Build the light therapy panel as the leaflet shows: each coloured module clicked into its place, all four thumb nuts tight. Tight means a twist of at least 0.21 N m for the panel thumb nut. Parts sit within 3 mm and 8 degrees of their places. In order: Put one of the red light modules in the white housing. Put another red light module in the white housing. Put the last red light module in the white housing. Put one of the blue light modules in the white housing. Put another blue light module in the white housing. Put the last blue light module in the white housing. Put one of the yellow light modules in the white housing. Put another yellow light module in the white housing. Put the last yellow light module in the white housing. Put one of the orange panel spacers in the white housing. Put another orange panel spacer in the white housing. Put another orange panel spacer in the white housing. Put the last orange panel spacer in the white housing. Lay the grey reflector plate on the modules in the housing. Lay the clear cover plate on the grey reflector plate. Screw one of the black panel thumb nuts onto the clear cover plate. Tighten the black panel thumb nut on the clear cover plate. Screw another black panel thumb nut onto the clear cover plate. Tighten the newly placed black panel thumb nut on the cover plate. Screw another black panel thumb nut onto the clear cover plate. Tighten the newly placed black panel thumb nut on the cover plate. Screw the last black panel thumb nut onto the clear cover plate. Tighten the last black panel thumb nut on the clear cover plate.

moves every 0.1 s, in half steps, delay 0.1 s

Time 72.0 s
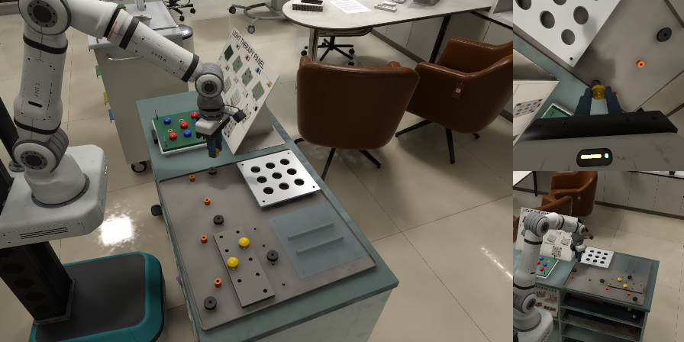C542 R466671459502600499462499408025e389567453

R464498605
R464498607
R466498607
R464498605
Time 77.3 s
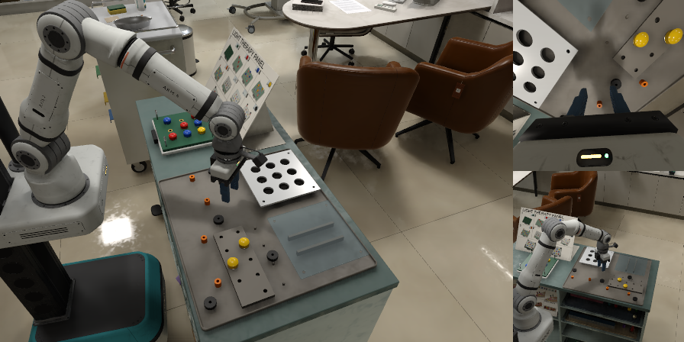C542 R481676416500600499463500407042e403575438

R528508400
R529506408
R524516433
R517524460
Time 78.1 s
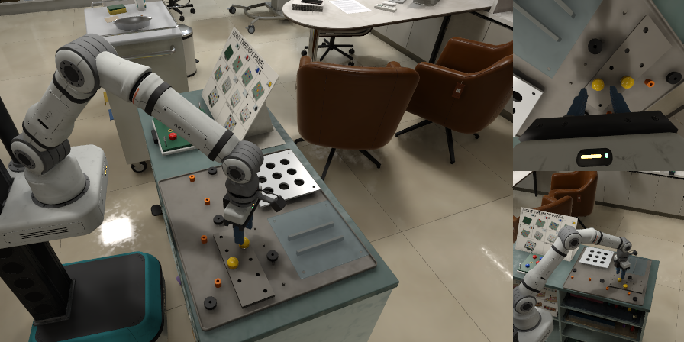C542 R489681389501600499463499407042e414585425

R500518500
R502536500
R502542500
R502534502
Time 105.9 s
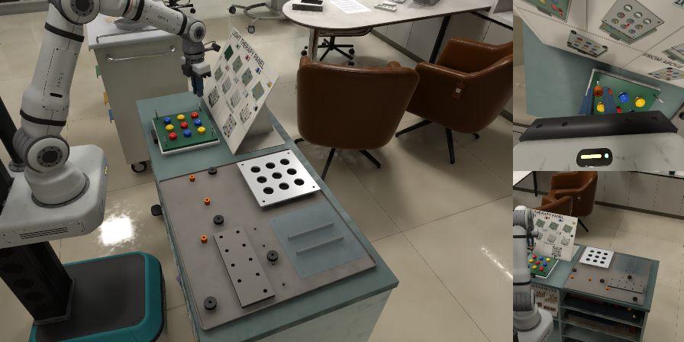C542 R449671541501600500570499429015e387573486

hold
R498516498
R498530496
R500530496
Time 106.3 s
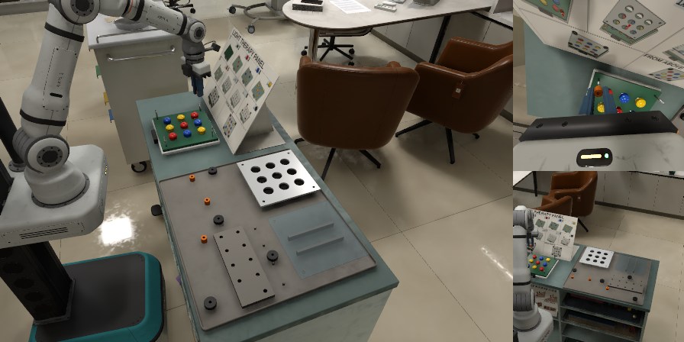C542 R449672540501600501570500429015e388573486

R500520498
R500512500
R500508500
R500510500
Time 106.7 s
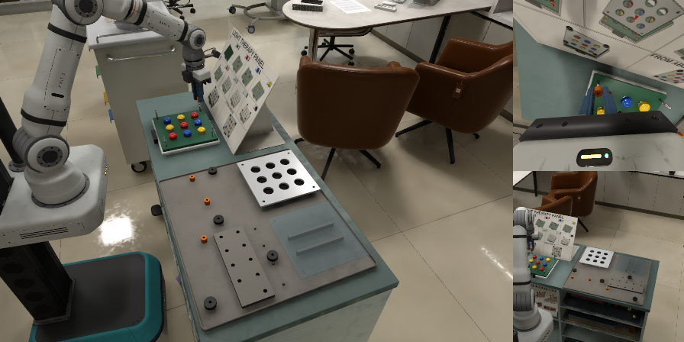C542 R449677540501600501570500429015e389574487

R500512498
R500508500
R500502500
hold
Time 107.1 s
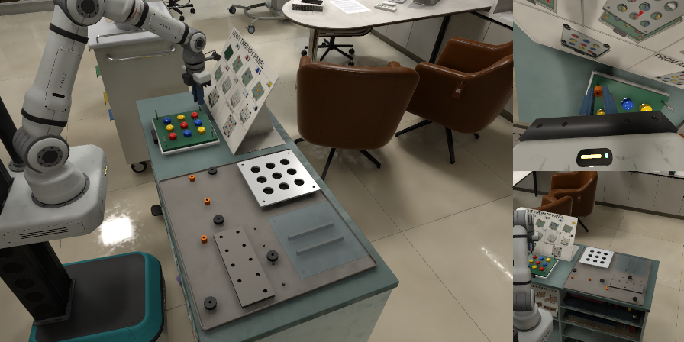C542 R449680540501600501570500429015e390575488

hold
R500516500
R498532498
R498536498
R500530498
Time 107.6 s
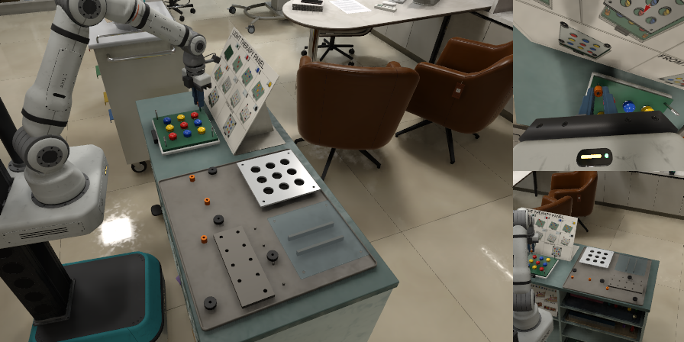C542 R449684540501600501570500429015e391576489

R500520500
R500512500
R500506500
R500502498500500500519
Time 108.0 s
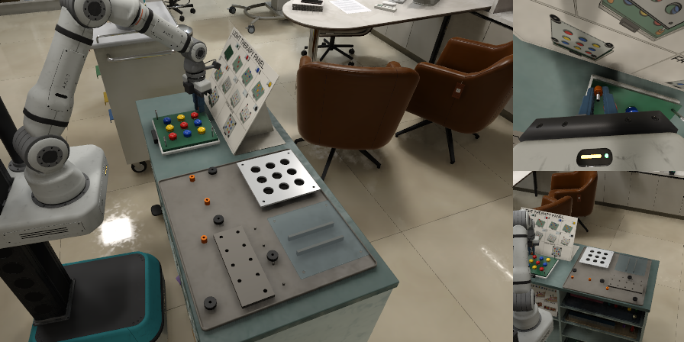C542 R449688540501600501570500429015e392577490

hold
hold
R500500500
R500496500
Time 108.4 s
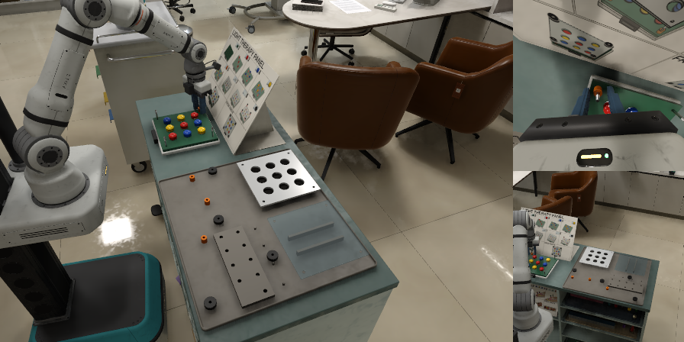C542 R449688540501600501570500429034e392577490

R500476500
R500450496
R502430482500498500500
R507426459
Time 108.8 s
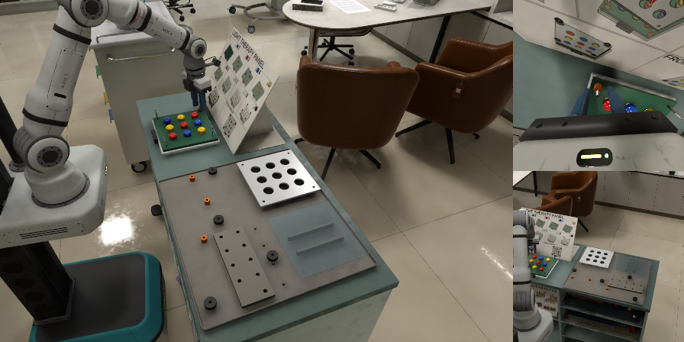C542 R449681539501600501570500429034e389574486

R512452428500496500500
R513486404500494500500
R516504393
R519510393498496500500
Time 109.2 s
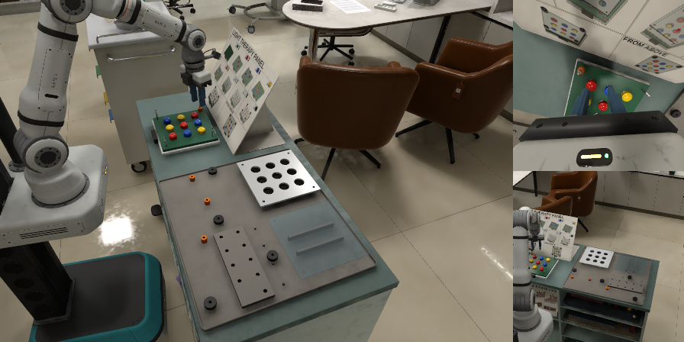C542 R451673525501600501572500431034e386570478

R518510395498494500500
R516508397500494500500
R516502399500494500500
R516500399498494500500
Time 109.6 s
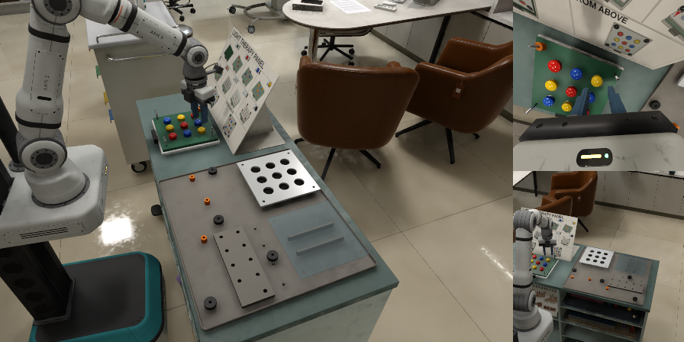C542 R455675502501600501575500434034e384567468

R518500397498496498500
R518500395498496498500
R518500393498494500500
R518502393498494500500
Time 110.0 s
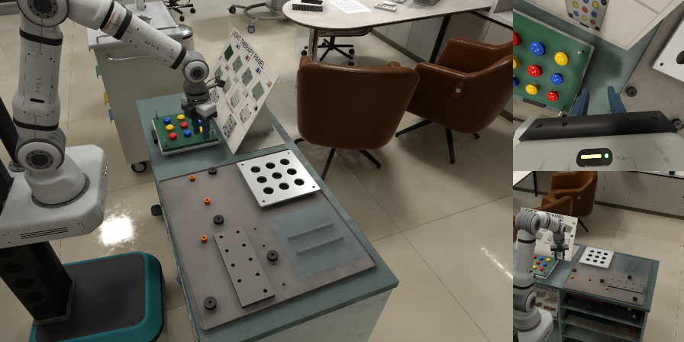C542 R459675480501600501577500437034e383565460

R518504393500496500500
R518504393500496500500
R518506393498494500500
R516508393498494500500
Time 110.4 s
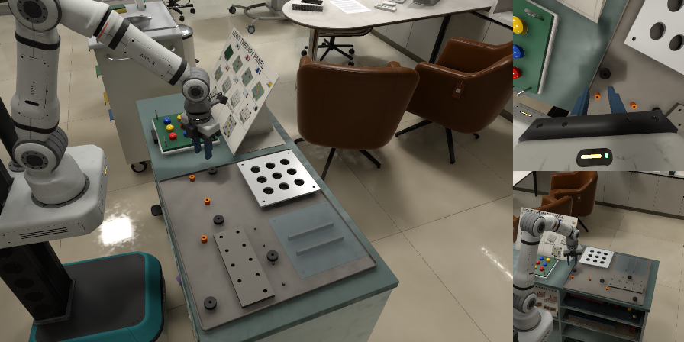C542 R463676457501600502580500440034e384565453

R516506393498494500500
R514506398
R513516422498496498500
R508524449
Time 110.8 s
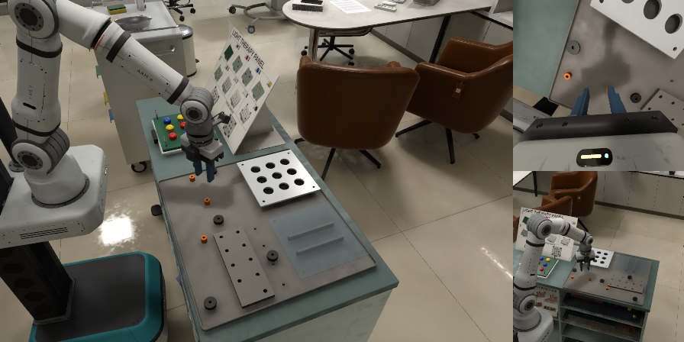C542 R466677434500600501582500443034e388566446

R503518475
R501506494
hold
hold
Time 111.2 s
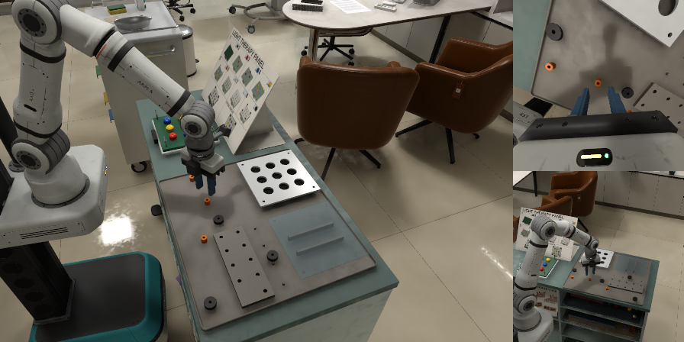C542 R467681427501600501583499444034e391568443

R500522500
R500544500
R502550500
R502542500
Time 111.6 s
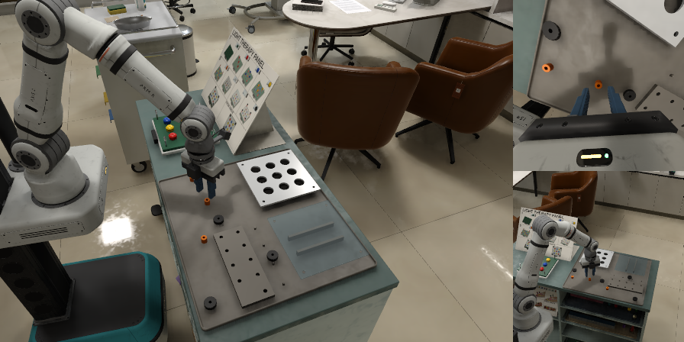C542 R467685427501600501583499444034e393569443

R500530500
R500518502
R500508502
hold
